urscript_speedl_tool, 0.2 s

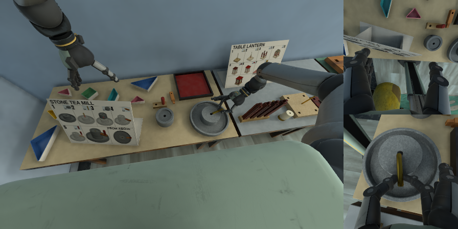R 319 660 394, -60 76 -25, -39 -1 92, 8, tips 0 -15 144, 23 87 141, 0 11 146, -23 86 142. L -303 357 346, 0 100 0, 99 0 14, 126, tips 0 76 145, 23 -74 147, 0 -74 147, -23 -74 147. Base. Camera 1548, 0 88 48, 100 0 0

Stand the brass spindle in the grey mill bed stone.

speedl(in_tool([0.013, 0.001, -0.014, 0.00, 0.00, 0.00]), a=5) # right
rq_move(255) # right
set_thumb([0.000, 0.000, 0.000]) # right
set_index([0.000, -0.010, 0.006]) # right
set_middle([0.000, 0.000, 0.000]) # right
set_ring([0.000, 0.009, -0.010]) # right
speedl(in_tool([0.000, 0.000, 0.000, 0.00, 0.00, 0.00]), a=5) # left
rq_move(0) # left
set_thumb([0.000, 0.000, 0.000]) # left
set_index([0.000, 0.000, 0.000]) # left
set_middle([0.000, 0.000, 0.000]) # left
set_ring([0.000, 0.000, 0.000]) # left
set_base([0.000, 0.000, 0.00])
